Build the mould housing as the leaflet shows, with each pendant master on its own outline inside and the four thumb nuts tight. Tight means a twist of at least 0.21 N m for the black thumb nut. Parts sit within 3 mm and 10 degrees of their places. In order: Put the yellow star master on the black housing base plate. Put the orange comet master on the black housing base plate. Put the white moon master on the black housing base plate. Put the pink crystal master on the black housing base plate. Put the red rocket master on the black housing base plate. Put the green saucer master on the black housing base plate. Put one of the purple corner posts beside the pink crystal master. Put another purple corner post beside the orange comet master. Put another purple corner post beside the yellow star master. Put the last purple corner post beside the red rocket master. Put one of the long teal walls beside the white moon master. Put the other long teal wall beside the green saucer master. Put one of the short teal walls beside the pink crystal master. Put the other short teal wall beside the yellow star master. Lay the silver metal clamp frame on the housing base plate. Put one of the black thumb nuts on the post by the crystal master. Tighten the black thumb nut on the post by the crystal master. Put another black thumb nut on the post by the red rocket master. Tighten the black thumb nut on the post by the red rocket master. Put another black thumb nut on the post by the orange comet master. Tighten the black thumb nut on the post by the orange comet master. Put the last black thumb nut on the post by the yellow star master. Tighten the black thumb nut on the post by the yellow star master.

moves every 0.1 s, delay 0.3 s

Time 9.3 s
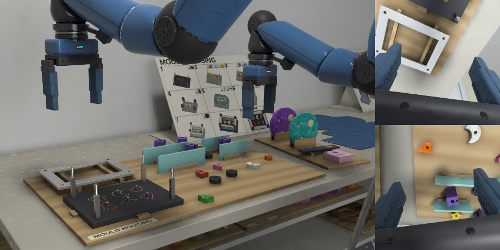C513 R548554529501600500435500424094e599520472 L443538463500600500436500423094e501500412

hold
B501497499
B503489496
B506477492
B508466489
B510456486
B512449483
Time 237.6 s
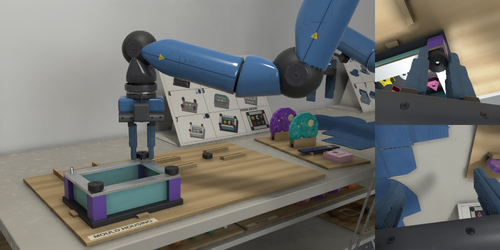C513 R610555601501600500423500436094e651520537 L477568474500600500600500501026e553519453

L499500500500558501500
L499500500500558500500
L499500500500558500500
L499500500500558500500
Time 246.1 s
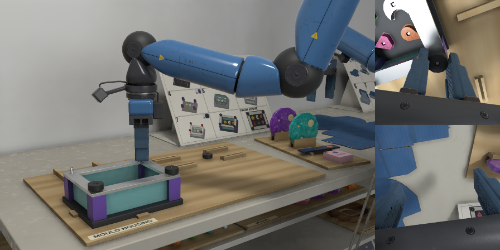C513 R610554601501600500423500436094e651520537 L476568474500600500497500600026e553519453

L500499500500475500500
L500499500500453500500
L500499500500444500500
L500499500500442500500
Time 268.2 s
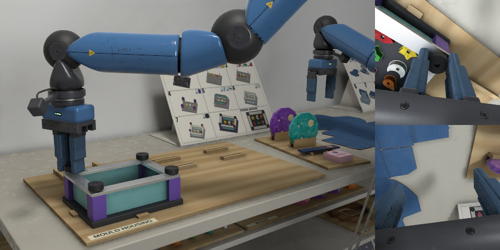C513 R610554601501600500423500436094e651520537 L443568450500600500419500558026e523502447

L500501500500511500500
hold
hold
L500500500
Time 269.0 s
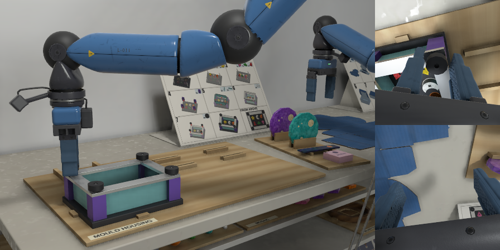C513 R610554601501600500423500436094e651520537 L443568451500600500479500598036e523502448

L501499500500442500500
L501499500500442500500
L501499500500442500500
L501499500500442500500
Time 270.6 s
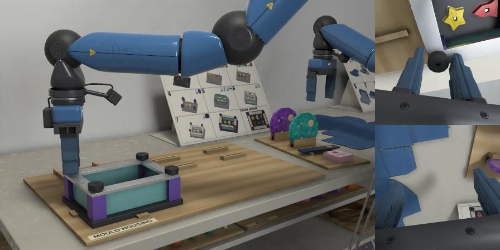C513 R610554601501600500423500436094e651520537 L444568450500600500531500405036e524503448

L500500499500442500500
L500500500500442500500
L500500500500442501500
L500500500500442501500
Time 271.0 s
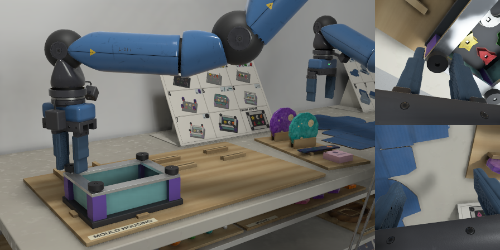C513 R610554601501600500423500436094e651520537 L444568450500600500593500464036e523503448

L501500500500442500500
L500499500500442500500
L500499500500446500464
L500500500500467500500
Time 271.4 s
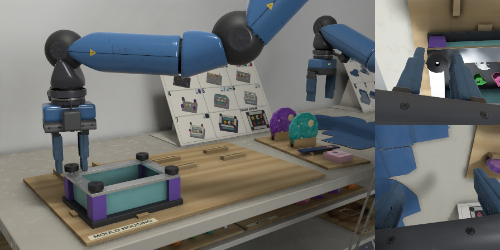C513 R610554601501600500423500436094e651520537 L444568450500600500587501549036e524503448

L500500500500488500500
hold
hold
hold
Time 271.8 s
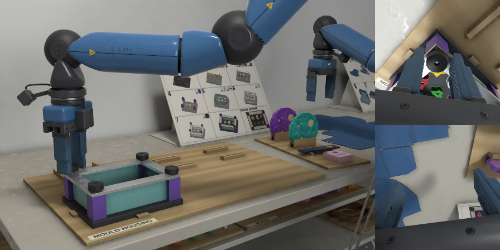C513 R610554601501600500423500436094e651520537 L444568451500600500532500595034e523503448

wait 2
L500500500500525500500
L500500500500550500500
L500500500500558500500
L500500501501558500500
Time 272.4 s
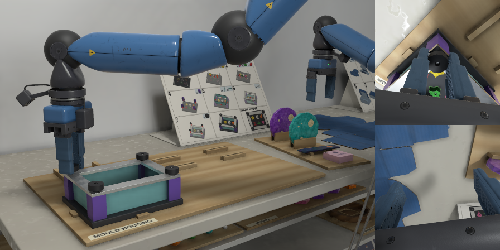C513 R610554601501600500423500436094e651520537 L444568451500600499530500595026e523503448

L500500501501558500500
L500500500500558500500
L500500500500558500500
L500500500500558500500
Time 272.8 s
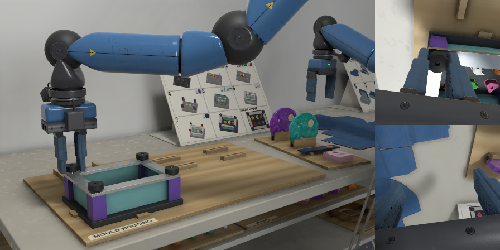C513 R610554601501600500423500436094e651520537 L444568450500600500590500543026e524503448

L501500500500558500500
L501500500500558500500
L501500500500558499500
L501500500500558499500
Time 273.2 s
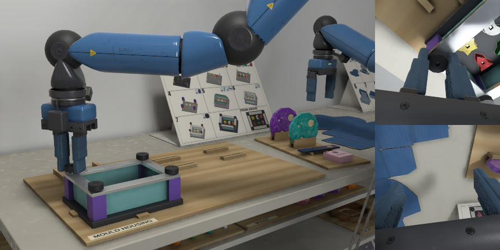C513 R610554601501600500423500436094e651520537 L444568450499600500591501458026e524503448

L501500500499558500500
L501500500499559500500
L501500500500558500500
L500500500500558500500
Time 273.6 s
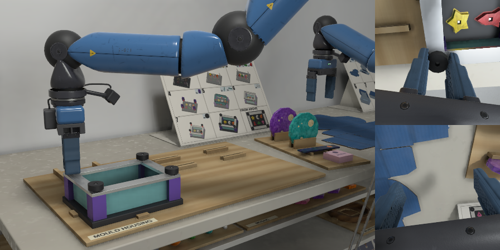C513 R610554601501600500423500436094e651520537 L444568450500600501525501403026e524503447

L500500500499558500500
L500500500499558500500
L500500500500559500500
L500500500500559500500
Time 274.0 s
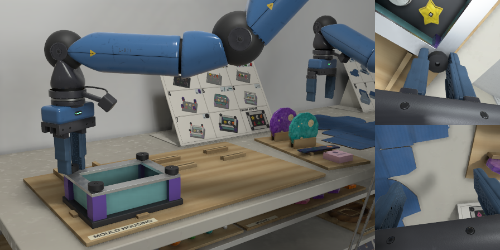C513 R610554601501600500423500436094e651520537 L444568450500600501441501420026e524503447

L500500500500558500500
L500500500500558500500
L500500500500558500500
L500500500500558500500
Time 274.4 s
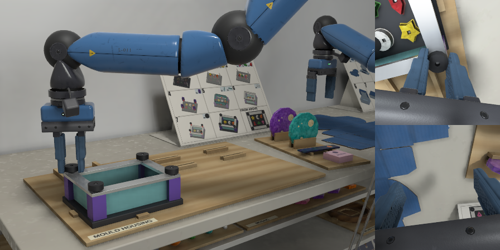C513 R610554601501600500423500436094e651520537 L443568450500600500400500496026e523503447

L500500500500558500500
L500500500500554500515
L500500500500534500510
hold
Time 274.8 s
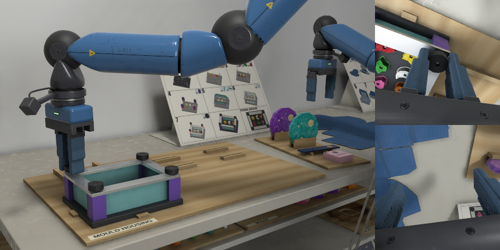C513 R610554601501600500423500436094e651520537 L444568450500600500433500574026e523503448

hold
L500500500500496500500
L500500500500476500500
L500499500500453500500
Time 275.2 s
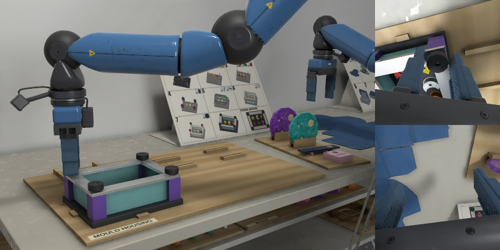C513 R610554601501600500423500436094e651520537 L444568451500600500479500598041e523503448

L500499500500443500500
L500499500500442500500
L500500500500442500500
L501500500500442500500
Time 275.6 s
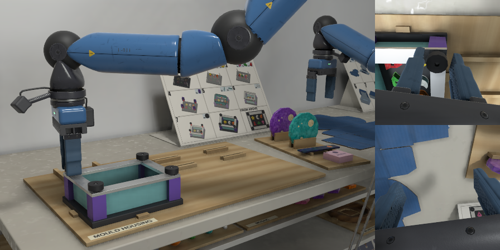C513 R610554601501600500423500436094e651520537 L444568451501600500446500584036e523503448

L501499500500442500500
L501499500500442500500
L500499500500442500500
L500500500500442500500
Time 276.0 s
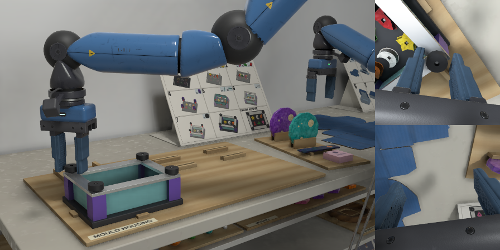C513 R610554601501600500423500436094e651520537 L443568450500600500401500511036e523503448

L500500499500442500500
L500500499500442500500
L500499500500442500500
L500499500500442500500
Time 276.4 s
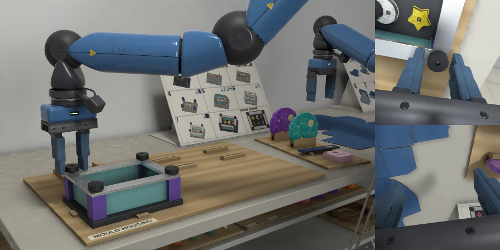C513 R610554601501600500423500436094e651520537 L444568450500600500429500430036e524503448

L500500500500442500500
L500500500500443500500
L500500500500442500500
L500499500500442500500
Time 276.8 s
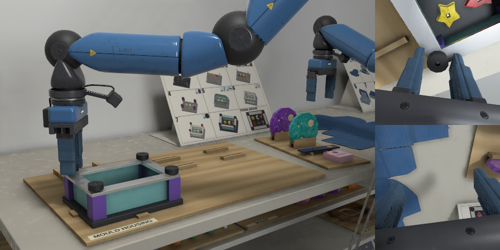C513 R610554601501600500423500436094e651520537 L444568450500600500509500400036e524503448

L501499500500442500500
L501500500500442500500
L501500500500442500500
L500499500500442501500
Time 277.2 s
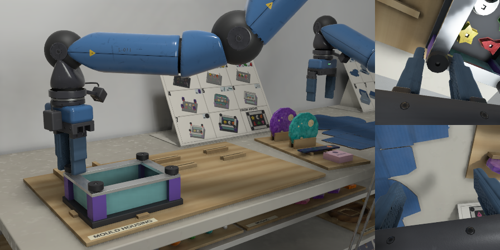C513 R610554601501600500423500436094e651520537 L444568450500600500583500444036e523503448

L500500500500442501500
L500500500500442500500
L500500500500442500500
L500500500500446500464
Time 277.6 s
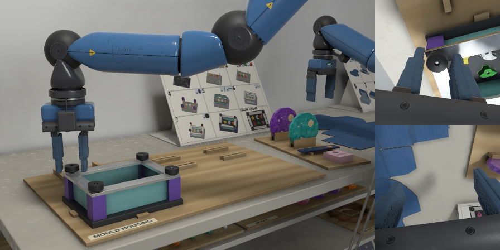C513 R610554601501600500423500436094e651520537 L444568451500600500596500528036e524503448

L500500500500466500500
L500499499
hold
L501500500500500500500
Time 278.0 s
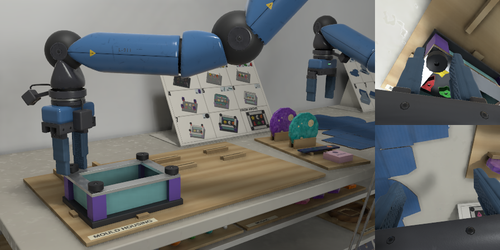C513 R610554601501600500423500436094e651520537 L444568451500600500541500591036e523503448

hold
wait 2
L501499500500525500500
L501499500500549500500
L501500500500557500500
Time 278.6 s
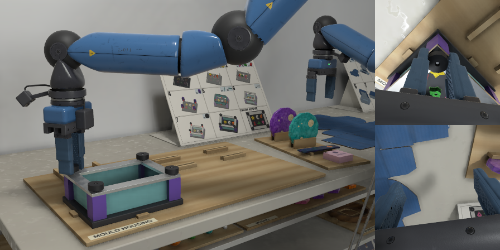C513 R610554601501600500423500436094e651520537 L444568451500600500531500595026e523503448

L501500500500558500500
L501500500500558500500
L501500500500558500500
L501500500500558500500
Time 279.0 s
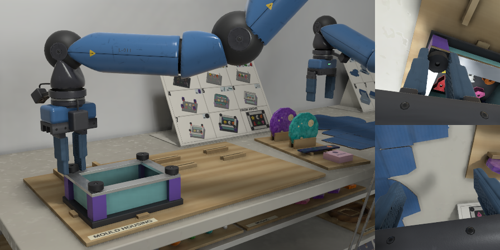C513 R610554601501600500423500436094e651520537 L444568451500600500578500562026e524503448

L501500500500558500500
L501500500500558500500
L501500500500559500500
L501500500500558500500
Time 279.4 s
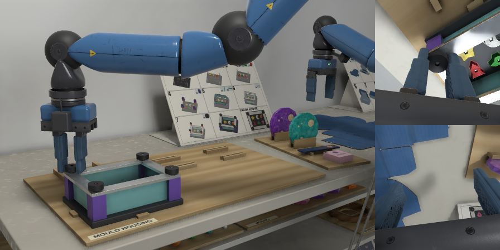C513 R610554601501600500423500436094e651520537 L444568450500600500598500479026e524503448

L501500500500558500500
L501500500500558500500
L501500499500558500500
L501500499499558500500
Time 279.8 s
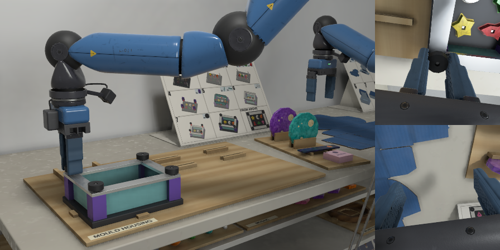C513 R610554601501600500423500436094e651520537 L444568450499600500545500411026e524503448

L501500499499558500500
L501500499499558500500
L500500499499558500500
L500500499499559500500
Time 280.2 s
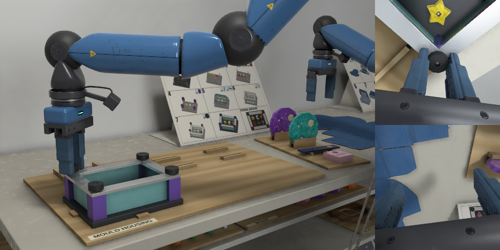C513 R610555601501600500423500436094e651520537 L444568450500600501460501408026e524503447

L500500499499559500500
L500500500500558500500
L500500500500558500500
L500500500500558500500
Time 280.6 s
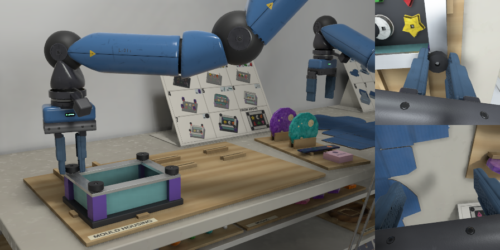C513 R610555601501600500423500436094e651520537 L444568450500600500404500473026e523503447

L500500500500558500500
L499500500500558500500
L499500500500554500515
L499500500500534500510
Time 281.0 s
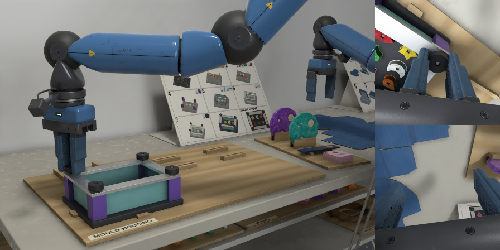C513 R610554601501600500423500436094e651520537 L444568450501600500418501558026e523503448

hold
hold
hold
hold
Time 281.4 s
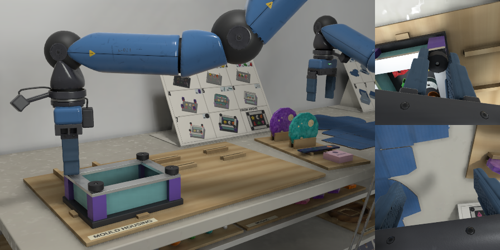C513 R610554601501600500423500436094e651520537 L444568451500600499478501598026e523502448

L501499500500496500500
L501499500500476500500
L501500500500454501500
L500500500500444501500
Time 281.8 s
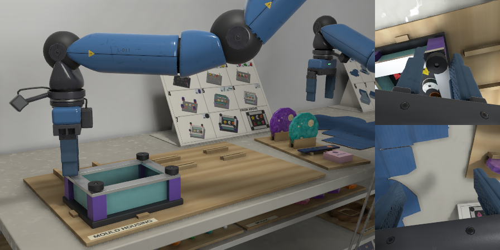C513 R610554601501600500423500436094e651520537 L443568451500600499479501598036e523502448

L500499500500442500500
L500499500500442500500
L501499500500442500500
L501499500500442500500
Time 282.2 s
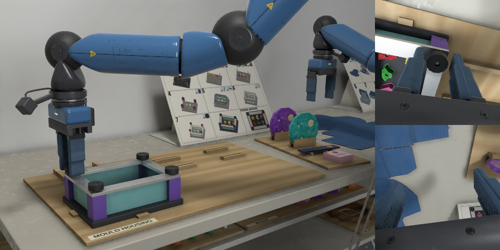C513 R610554601501600500423500436094e651520537 L444568451500600500429500570036e524503448

L500499500500442500500
L500500500500442500500
L500500500500442500500
L500500499500442500500
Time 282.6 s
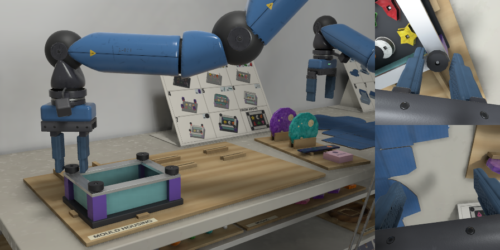C513 R610554601501600500423500436094e651520537 L444568450500600500401500489036e524503448

L500500499500442500500
L501500500500441500500
L501499500500442501500
L500499500500442501500
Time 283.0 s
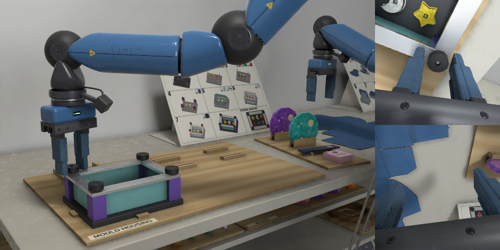C513 R610554601501600500423500436094e651520537 L444568450500600500446500416036e523503448

L500500500501442500500
L500500500501442500500
L500500500500442500500
L500500500500442500500
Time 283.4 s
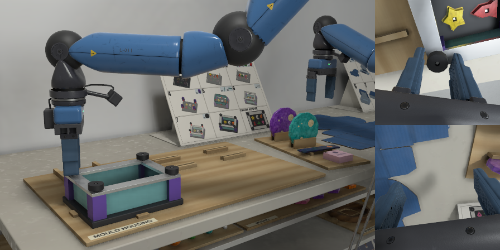C513 R610554601501600500423500436094e651520537 L444568450499600500531500405036e524503448

L500499500500442500500
L500499500500442500500
L500499500500442500500
L500500500500442500500
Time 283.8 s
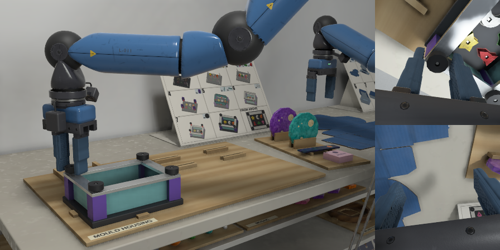C513 R610554601501600500423500436094e651520537 L444568450500600500593500464036e524503448

L500500500500442500500
L500500500500442500500
L500499500500446500464
L500499499500467500500
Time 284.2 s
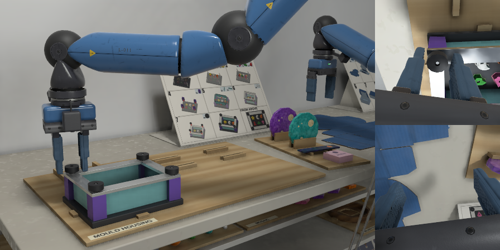C513 R610554601501600500423500436094e651520537 L444568451500600500587500550036e523503448

L501500499500489500500
hold
hold
L500500500
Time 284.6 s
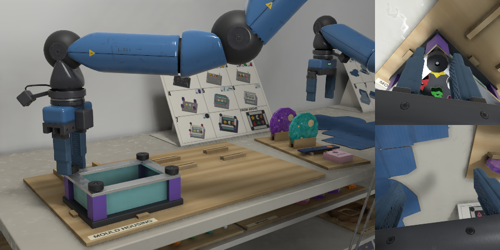C513 R610554601501600500423500436094e651520537 L444568451500600500532500595036e523503447

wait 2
L500500500500525500500
L500500500500549500500
L500500500500557501500
L500500500500558501500
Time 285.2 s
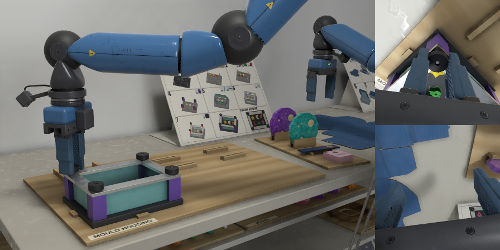C513 R610554601501600500423500436094e651520537 L444568451500600500531500595026e523503447

L501500501500558500500
L501500501500558500500
L501500501500558500500
L501500500500558500500
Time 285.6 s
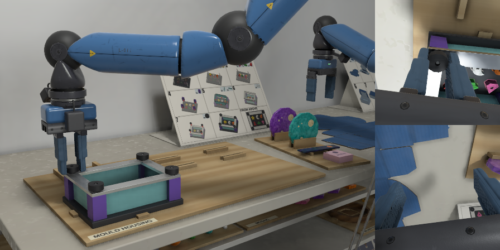C513 R610554601501600500423500436094e651520537 L444568450500600500590500544026e524503447

L501500500500558500500
L501500500500558500500
L501500500500558500500
L501500500500558500500
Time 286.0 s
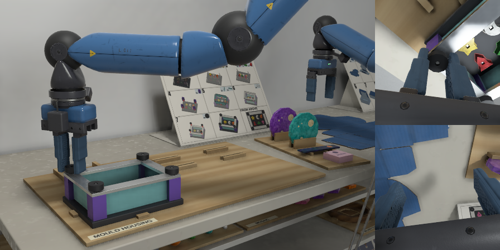C513 R610554601501600500423500436094e651520537 L444568450500600500591500458026e524503448

L501500500500558500500
L501500500500559500500
L501500500500558500500
L501500500500558500500
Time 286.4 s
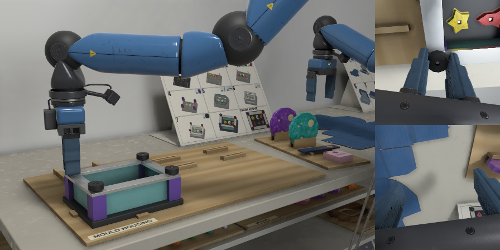C513 R610554601501600500423500436094e651520537 L444568450500600500525500403026e524503448

L501500500499558500500
L501500499499558500500
L501500499500558500500
L500500499500558500500
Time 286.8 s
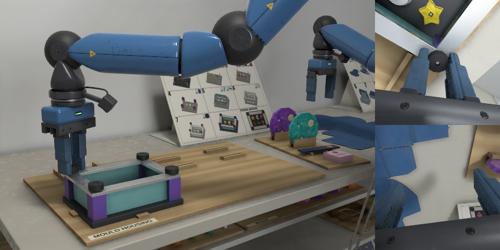C513 R610554601501600500423500436094e651520537 L444568450500600501441501419026e524503447

L500500500500558500500
L500500500500558500500
L500500500500558500500
L500500500500558500500
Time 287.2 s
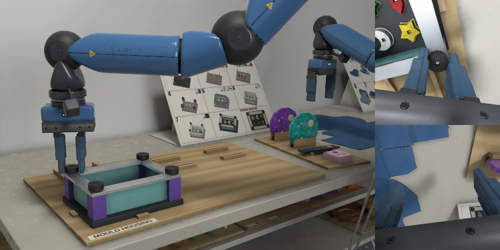C513 R610555601501600500423500436094e651520537 L444568450500600500400501495026e523503448

L500500500500558500500
L500500500500554500515
L500500500500534500510
hold
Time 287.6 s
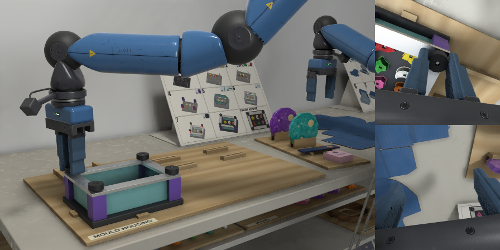C513 R610554601501600500423500436094e651520537 L444568451501600500433501574026e523503448

hold
hold
hold
L500500499500497500500
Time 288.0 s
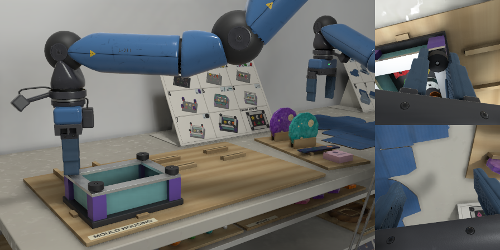C513 R610554601501600500423500436094e651520537 L444568451500600499479501598026e523503448

L500500499500479501500
L500499500500459501500
L500499500500450500500
L500499500501449500500
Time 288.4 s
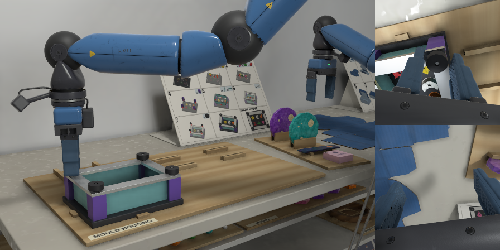C513 R610554601501600500423500436094e651520537 L444568451501600499477501597036e523503448

L500500500500448500500
L501500500500448500500
L500499500500449500500
L500499500500449500500
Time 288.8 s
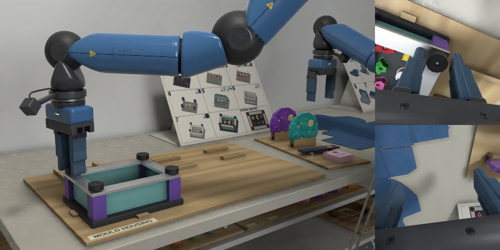C513 R610554601501600500423500436094e651520537 L444568451500600500420500560036e524503448

L500499500500449500500
L500500500500449500500
L500500500500448500500
L500499500500448500500
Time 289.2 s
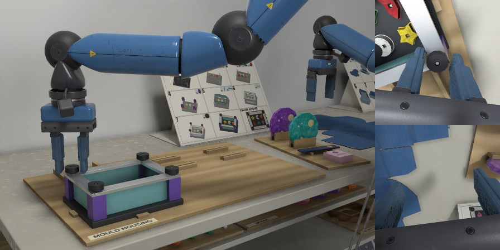C513 R610554601501600500423500436094e651520537 L444568450500600500401500485036e524503448

L501499500500449500500
L500499500500449500500
L500500500500448500500
L500500500500452500464
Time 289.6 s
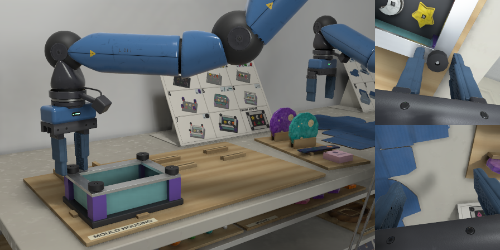C513 R610554601501600500423500436094e651520537 L444568450500600500441500419036e524503448

L501500500500470500500
hold
hold
L500500500
